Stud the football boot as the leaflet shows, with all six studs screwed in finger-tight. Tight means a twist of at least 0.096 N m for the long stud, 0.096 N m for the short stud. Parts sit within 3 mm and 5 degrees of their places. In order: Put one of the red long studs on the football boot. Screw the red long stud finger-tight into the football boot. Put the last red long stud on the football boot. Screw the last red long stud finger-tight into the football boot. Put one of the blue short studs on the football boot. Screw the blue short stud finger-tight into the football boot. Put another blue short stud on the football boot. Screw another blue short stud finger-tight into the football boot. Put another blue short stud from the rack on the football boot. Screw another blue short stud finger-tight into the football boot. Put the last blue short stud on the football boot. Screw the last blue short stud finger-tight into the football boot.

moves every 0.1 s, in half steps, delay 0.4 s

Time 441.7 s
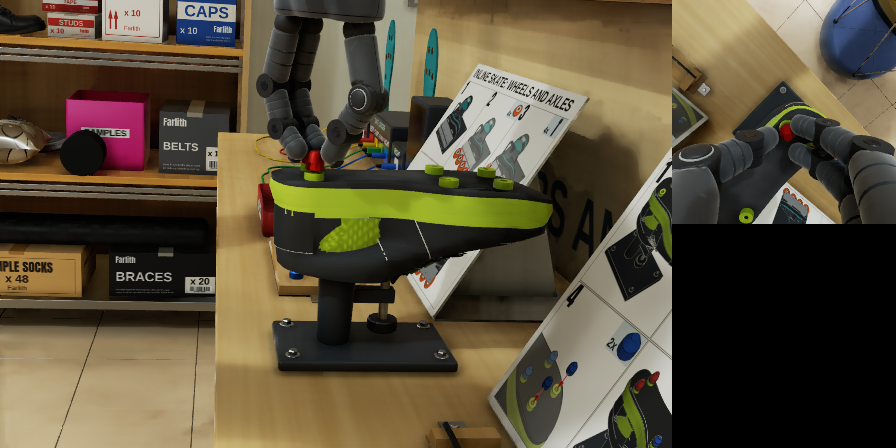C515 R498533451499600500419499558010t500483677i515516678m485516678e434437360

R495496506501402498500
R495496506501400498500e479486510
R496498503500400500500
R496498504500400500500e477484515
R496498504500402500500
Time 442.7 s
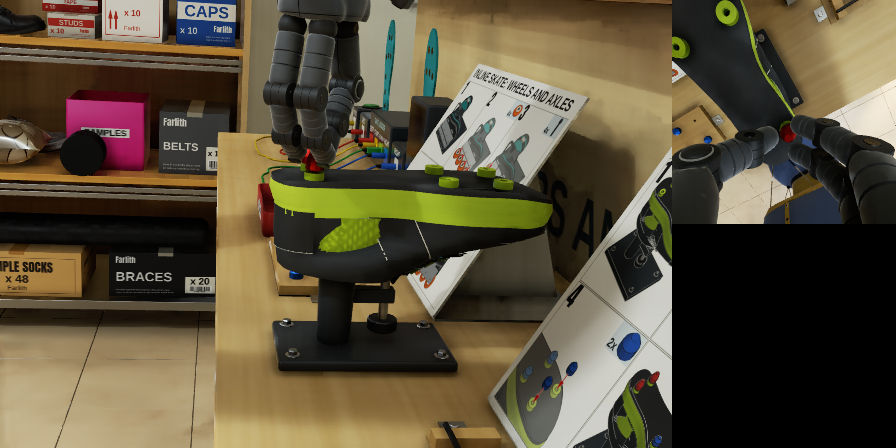C515 R498533453499600499464499407010t500483677i515516678m485516678e423428368

R495498502500414500500e505506489
R496500500500426500500e536526464
R496502498502446501500e544532461
R498502499500464500500e538526470
R496504503500480500500e532522480
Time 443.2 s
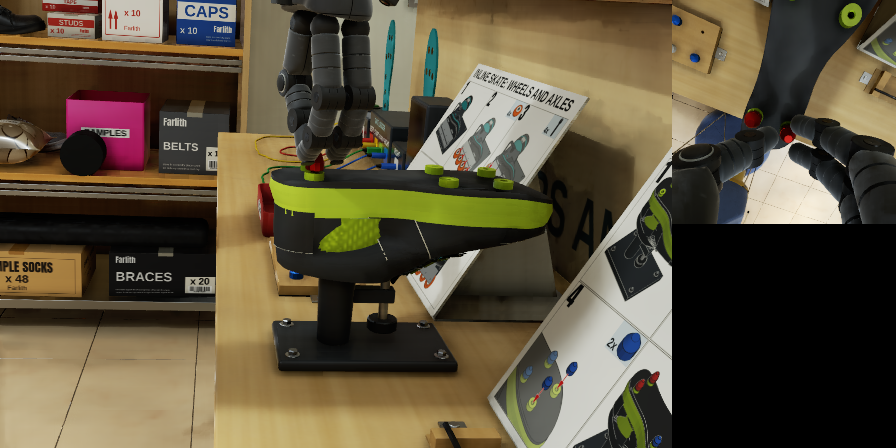C515 R497533453500600499552499415010t500483677i515516678m485516678e416424372

R496504503e527518487
hold
R497500501
hold
hold
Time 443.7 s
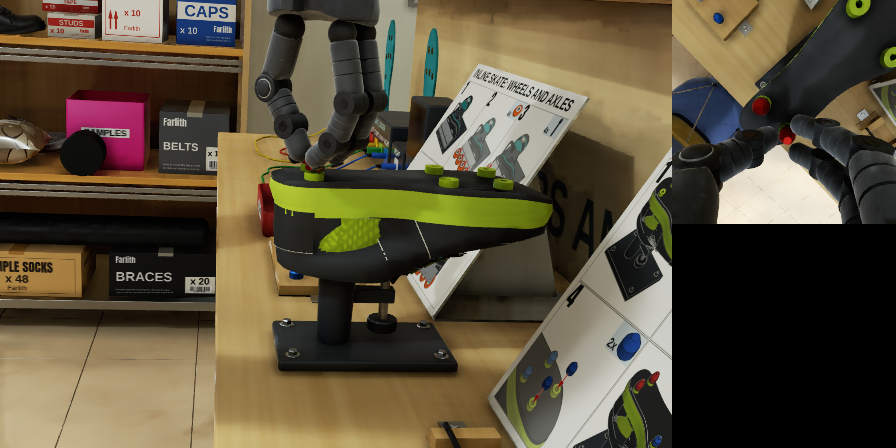C515 R496534453500600500580500440010t500483677i515516678m485516678e424430365

Rt500505500i500496500m500496500
Rt500506500i500495500m500495500
Rt500506500i500495500
Rt500501500i500495500m500501500
R497498501498502499500t500503498i500498499m500498499
R499498502498514499500t500506497i500497498m500496498e524516487
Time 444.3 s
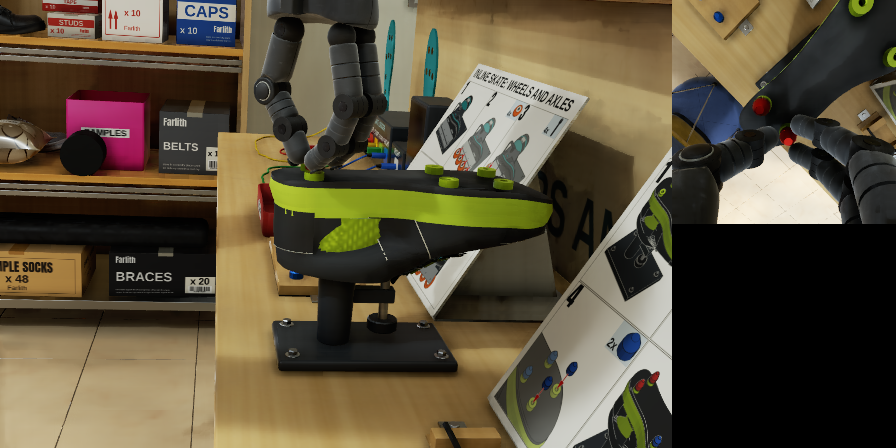C515 R496535453500600500580500440009t500484677i515515678m485515678e426431364

R498498504500528500500t500507497i500497498m500495498
R502500501500544500500
R501498503500562500500t500506498i500497499m500495499e514510494
R501498503500580500500t500507498i500497499m500495499
R501498503500594500500t500507497
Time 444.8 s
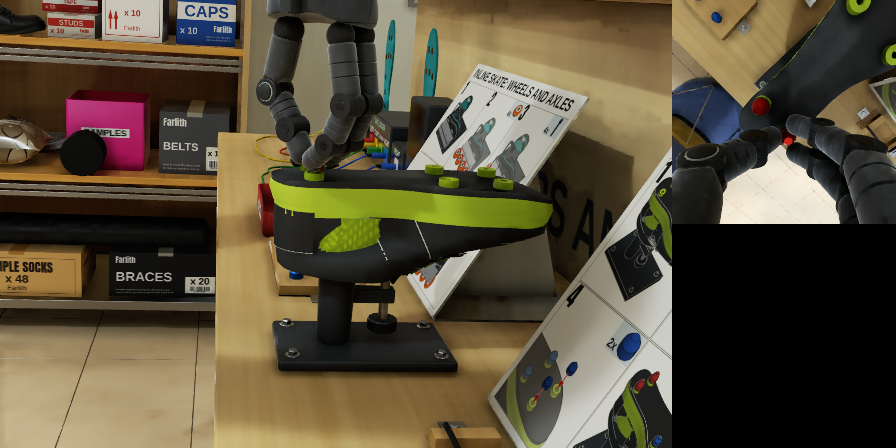C515 R496534453500600499577499437002t500487677i515511678m485513678e427432363

R502498501500598500500i500497499m500495498e522516491
R502498501500600500500
R502498501498600499500i500497499e520514492
R503500499498600499500
R500500500498600499500e521514490
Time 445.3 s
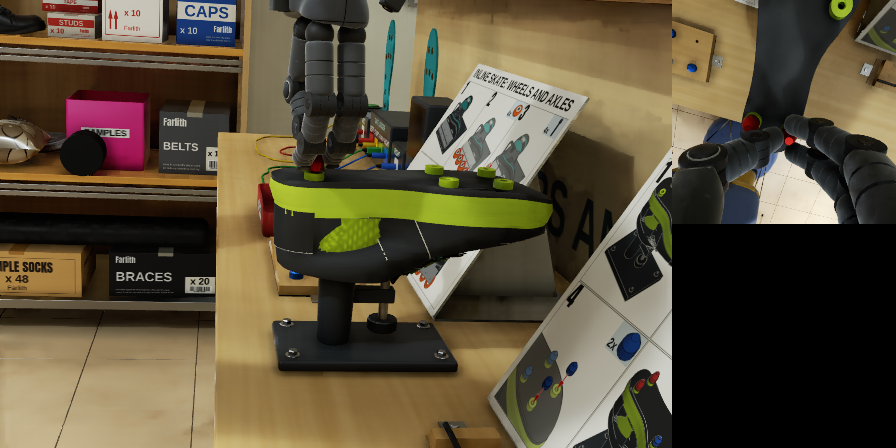C515 R497534453500600500527500404000t500488677i515510677m485512678e432436360

R501498498500600500500
R501498498500600500500e517516488
R499500497500600500500
R498500499498600499500e515514492
R498500499500600500500
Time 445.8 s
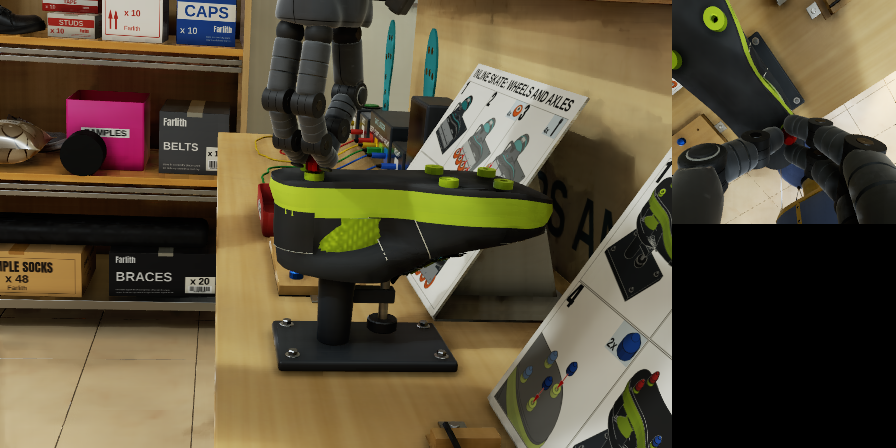C515 R498535453500600500440500420000t500488676i515509677m485511678e437439359

R498498499500598500500e513514491
R496498498500598500500
R496500500498600499500e514514494
R496500500500600500500
R495498502500600500500e513514491
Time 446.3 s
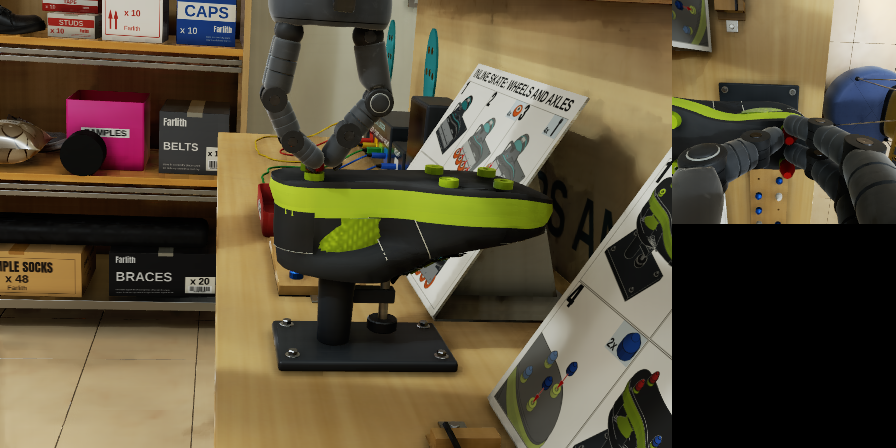C515 R498535452500600500400500499000t500489676i515509677m485511677e442443356

R495500502500600500500
R496500503500598500500e512510495
R496500503500596500500e499500497
R496500504500592500500
R496500504500592500500e504508496
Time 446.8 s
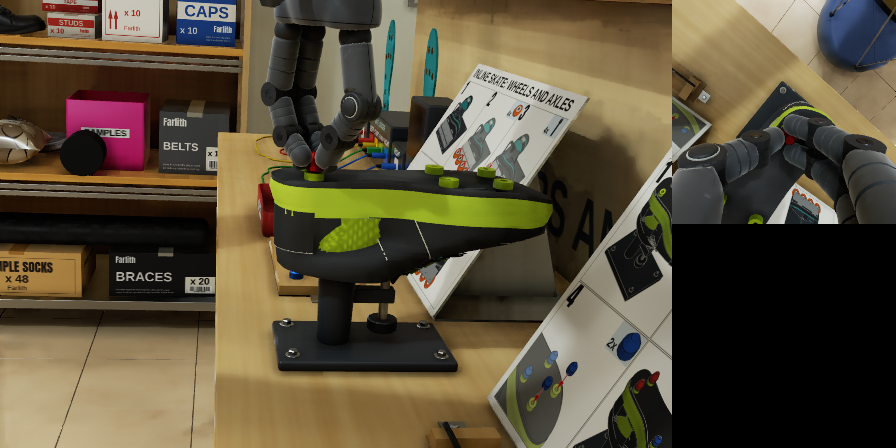C515 R498535451500600500438500578000t500489676i515509677m485511677e445447354

R496500503500590500500e494498499
R497498505500586500500e466474510
R497498505500576500500e463470511
R497498505501562498500
R498498504501546498500e500502496
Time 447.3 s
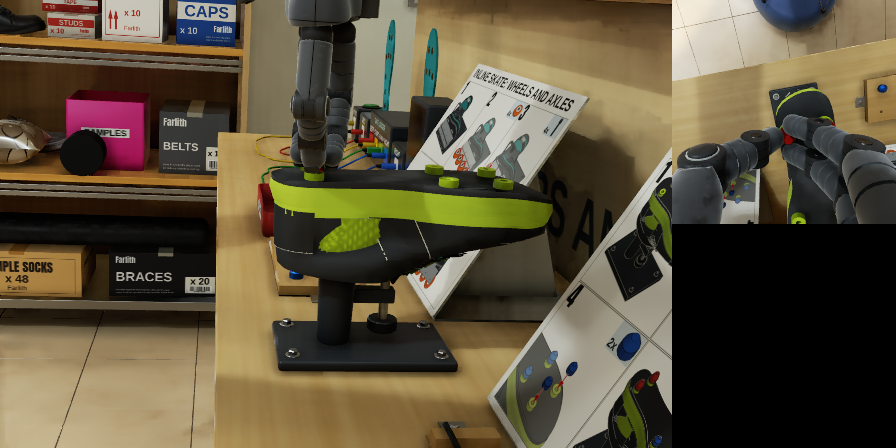C515 R496535451500600500520500598000t500488676i515508677m485510677e446448353

R498498504500528500500
R500498504500512500500
hold
hold
R501496503
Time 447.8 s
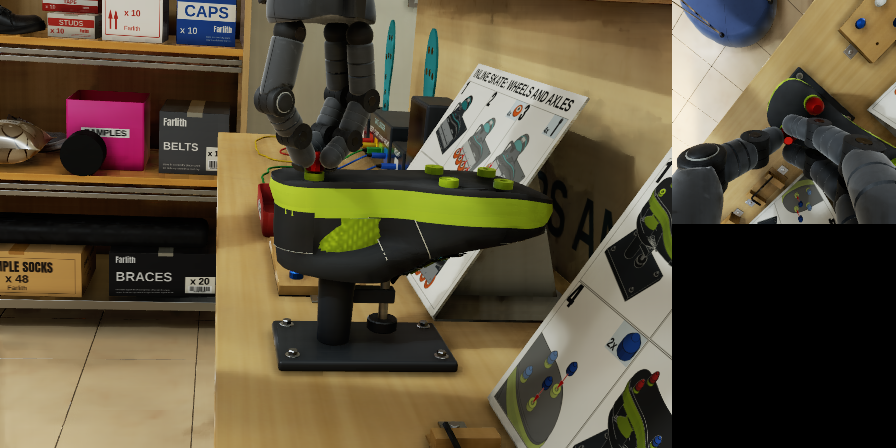C515 R496535451500600500574500567000t500488676i515508677m485510677e441443355

R501492503t500504499i500501500m500499500
R499490502501486498500t500499500i500505501m500503501
R500488500501472498500t500496500i500507501m500506501
R500490500500454500500t500495500i500507501m500507501e487490503
R501494503498436499500m500504501
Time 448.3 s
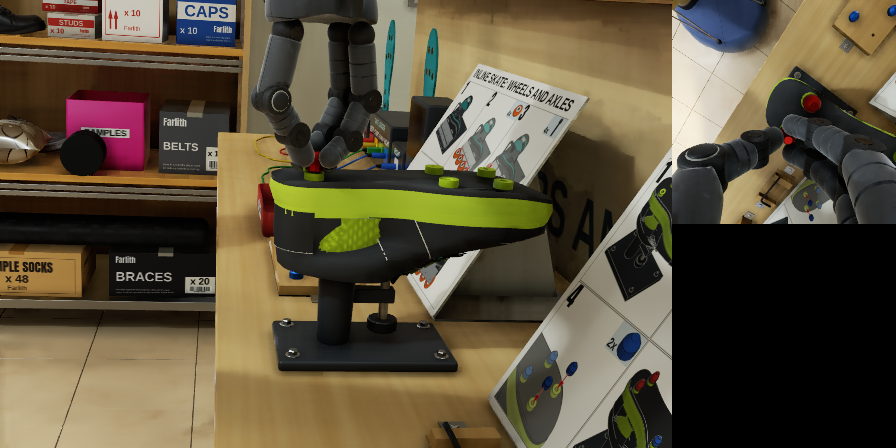C515 R496534452499600500578501563000t500488676i515508677m485509677e441443355

R501496503498418499500t500498500m500502500
R500496500500408500500e486492502
R500496500500402500500
R499498502500400500500e483488507
R500498504500400500500
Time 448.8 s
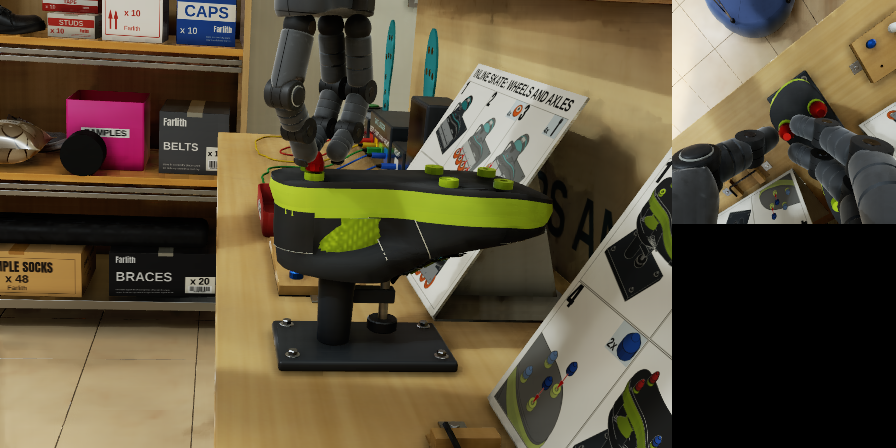C515 R497533451500600500548500588010t500483677i515515678m485515678e439441356

R500498504500400500500e485486508
R501498503500400500500
R501498503500402500500e484486510
R500498504500400500500
R499496506501400498500e481486511
